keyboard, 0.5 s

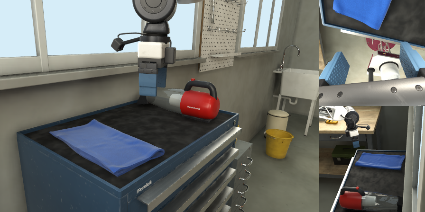R -10 115 566, 0 100 0, 22 0 98, 92. Camera 1267, 1 28 96, 100 -3 0

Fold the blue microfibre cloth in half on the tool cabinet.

esc
